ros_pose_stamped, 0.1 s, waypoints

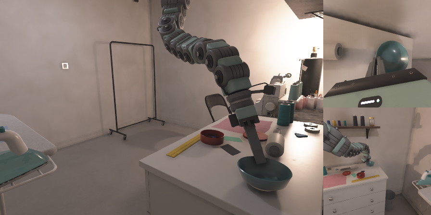R 494 580 42, 13 42 -90, 89 35 29, 5. Base. Camera 1018 693 296, -73 -65 -22, -66 75 -2
pose: {position: {x: 0.4937, y: 0.5803, z: 0.0417}, orientation: {x: -0.529, y: -0.818, z: -0.215, w: 0.061}}
gripper: {position: 0.0053}
base: {forward: 0.0000, left: 0.0000, turn_left: 0.000}

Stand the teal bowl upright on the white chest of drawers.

pose: {position: {x: 0.4920, y: 0.5801, z: 0.0387}, orientation: {x: -0.527, y: -0.820, z: -0.214, w: 0.059}}
gripper: {position: 0.0243}
base: {forward: -0.0002, left: -0.0003, turn_left: 0.000}
